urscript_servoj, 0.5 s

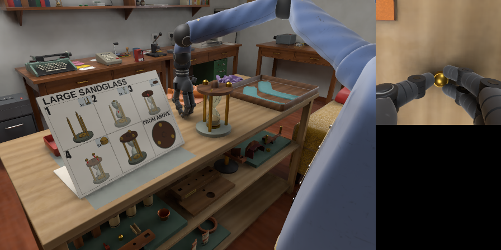R joints 120 29 -123 95 -70 24 -22, 823 -190 23, 0 0 -100, -100 9 1, 12, tips 0 -18 176, 15 17 178, -15 17 178. Torso joints 438. Base. Camera 24 578 493, 63 -64 -44, -71 -70 -1
servoj([2.0898, 0.5105, -2.1525, 1.6613, -1.2232, 0.4176, -0.3883])
rq_move(235)
set_thumb([0.000, -0.018, 0.176])
set_index([0.015, 0.017, 0.178])
set_middle([-0.015, 0.017, 0.178])
set_torso([0.438])
set_base([0.000, 0.000, 0.0000])

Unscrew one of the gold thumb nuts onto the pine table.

rq_move(212)
set_thumb([0.000, -0.024, 0.176])
set_index([0.015, 0.025, 0.178])
set_middle([-0.015, 0.024, 0.178])
set_base([0.000, 0.000, 0.0002])
